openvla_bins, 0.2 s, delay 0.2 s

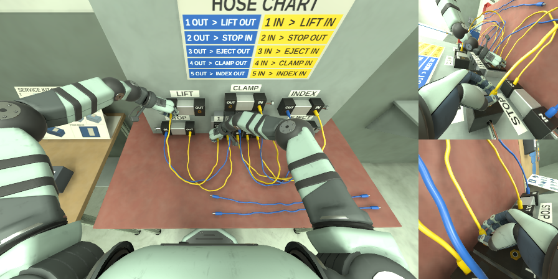R 47 -3 838, 21 24 95, -97 15 18, 7, tips 13 30 104, 21 49 105, 5 49 105, -8 34 50. L -176 -108 684, 1 25 97, -100 -2 2, 7, tips 13 -30 104, 19 -50 105, 7 -50 105, -8 -34 50. Base. Head 0 54. Camera 1547, 0 -58 -81

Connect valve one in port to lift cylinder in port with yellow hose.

128 128 128 128 128 128 0 128 128 128 128 128 128 128 128 128 128 128 128 128 128 128 128 128 128 0 128 128 128 128 128 128 128 128 128 128 127 127 128 128 128 128 128
